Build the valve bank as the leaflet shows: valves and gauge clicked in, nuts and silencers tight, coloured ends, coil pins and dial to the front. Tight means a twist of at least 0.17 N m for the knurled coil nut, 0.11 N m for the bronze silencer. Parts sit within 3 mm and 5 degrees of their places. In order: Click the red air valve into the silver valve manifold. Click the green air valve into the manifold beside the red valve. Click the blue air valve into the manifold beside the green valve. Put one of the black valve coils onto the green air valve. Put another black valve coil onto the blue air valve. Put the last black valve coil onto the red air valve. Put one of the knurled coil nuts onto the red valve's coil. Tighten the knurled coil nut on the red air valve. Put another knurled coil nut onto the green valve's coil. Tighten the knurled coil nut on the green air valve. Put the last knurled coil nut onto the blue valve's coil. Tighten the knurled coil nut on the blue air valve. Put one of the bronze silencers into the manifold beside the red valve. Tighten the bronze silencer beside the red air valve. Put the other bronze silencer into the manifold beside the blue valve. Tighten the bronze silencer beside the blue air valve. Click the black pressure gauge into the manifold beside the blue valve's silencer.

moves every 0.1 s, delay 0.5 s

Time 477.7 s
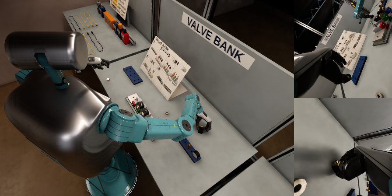C552 R589738375488589456597500474023t515529624i523566625m506566626e540671339 L423702479541584535410544499034t515478624i524429625m507428626e330681416

R468492512500481501500
R468491512500481501500e503497492
R468491513500481500500
R469490514500481500500
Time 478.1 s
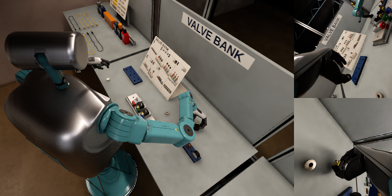C552 R578733378497589455600499492023t515529624i523566625m507566625e541672332 L423702479541584535410544499034t515478624i524429625m507428626e330681416

R469491514499482501500
R470491513499482501500
R470490514500481500500
R470490514500481500500
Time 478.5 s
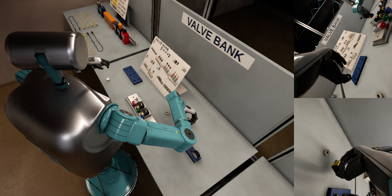C552 R566729383509589456598499518022t515529624i523566625m507566625e542672328 L423702479541584535410544499034t515478624i524429625m507428626e330681416

R469490514500481500500
R470490514500481501500e501498505
R470490514500481501500e501498506
R470490513500482500500e500499507
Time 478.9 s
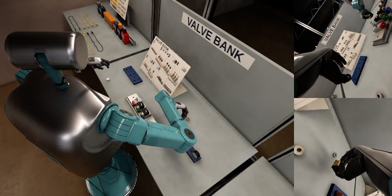C552 R552725389522589460588499548022t515529624i523566625m507566625e542672327 L423702479541584535410544499034t515478624i524429625m507428626e330681416

R470490513500481500500
R471489514500481500500
R470490514500481501500
R470490514500481501500
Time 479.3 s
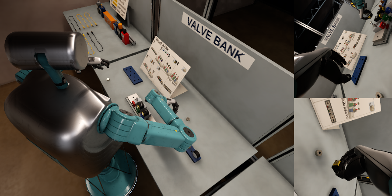C552 R539720395532589468571500571022t515529624i523566625m507566625e542671329 L423702479541584535410544499034t515478624i524429625m507428626e330681416

R471490513500481500500
R471490514500481500500
R471490514500481500500
R471490514500481500500e499497514
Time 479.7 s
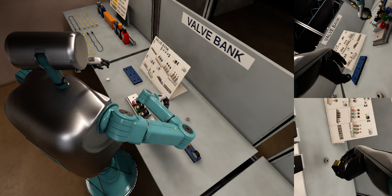C552 R526716401540589478548500588022t515529624i523566625m507566625e541672333 L423702479541584535410544499034t515478624i524429625m507428626e330681416

R470490513500481500500e499496515
R471490513500481501500
R471490514500481501500t501523492i499488497
R471491513500481500500
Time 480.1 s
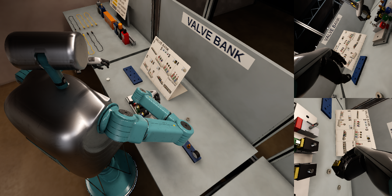C552 R514712408545589491521500598022t515529624i523566625m507566625e540672338 L423702479541584535410544499034t515478624i524429625m507428626e330681416

R471491514500481500500
R471493514500481500500
R471494514500481500500
R472497513500482501500
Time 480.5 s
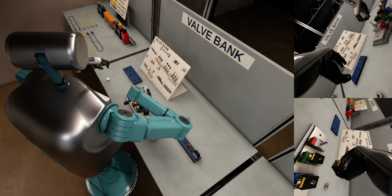C552 R503708413546589502497500600022t515529624i523566625m507566625e540671342 L423702479541584535410544499034t515478624i524429625m507428626e330681416

R481508509500485501500e499498505
R491519504500489500500e501500496
R498518501500494500500
R500511500
